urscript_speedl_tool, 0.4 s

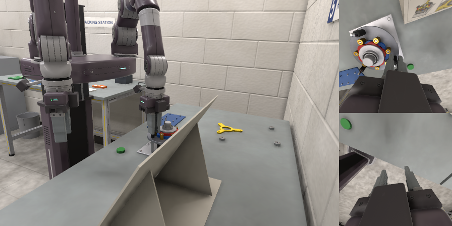R -282 262 586, 0 100 0, 22 0 -98, 50. L -41 310 758, 0 100 1, -79 0 -61, 13. Base. Camera 409, 1 31 95, 100 -4 0

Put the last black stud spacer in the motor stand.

speedl(in_tool([0.000, 0.000, 0.000, 0.00, 0.00, 0.00]), a=5) # right
rq_move(120) # right
speedl(in_tool([0.000, 0.001, 0.007, 0.00, 0.00, 0.00]), a=5) # left
rq_move(255) # left
set_base([0.000, 0.000, 0.000])
